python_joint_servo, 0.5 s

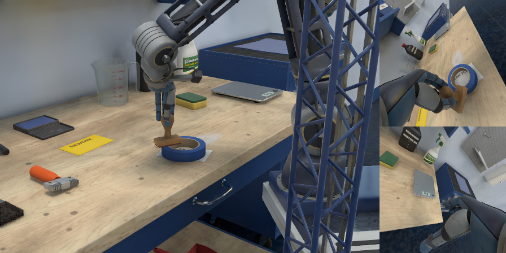R joints -25 -8 3 115 -24 42 41, 576 18 239, 0 0 -100, 100 0 0, 81, tips 13 -10 103, 18 89 104, 3 90 105, -11 90 102. L joints 74 8 -20 120 41 68 -124, 286 465 116, -2 -1 -100, -99 16 2, 24, tips 13 -21 104, 17 -57 106, 3 -57 105, -11 -52 102. Torso joints 483. Camera -725 538 469, 93 -11 -34, -12 -99 0
right.servo_j([-0.429, -0.140, 0.045, 2.006, -0.416, 0.731, 0.709])
right.gripper.move(0.081)
right.move_thumb(0.013, -0.010, 0.103)
right.move_index(0.018, 0.089, 0.104)
right.move_middle(0.003, 0.090, 0.105)
right.move_ring(-0.011, 0.090, 0.102)
left.servo_j([1.292, 0.147, -0.345, 2.097, 0.713, 1.191, -2.169])
left.gripper.move(0.024)
left.move_thumb(0.013, -0.021, 0.104)
left.move_index(0.017, -0.057, 0.106)
left.move_middle(0.003, -0.057, 0.105)
left.move_ring(-0.011, -0.052, 0.102)
torso.move(0.483)

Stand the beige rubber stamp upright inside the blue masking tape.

right.servo_j([-0.429, -0.140, 0.044, 2.006, -0.415, 0.731, 0.708])
left.servo_j([1.175, 0.085, -0.260, 2.204, 0.736, 1.091, -2.119])
left.gripper.move(0.009)
left.move_thumb(0.014, -0.035, 0.101)
left.move_index(0.017, -0.047, 0.103)
left.move_middle(0.003, -0.053, 0.104)
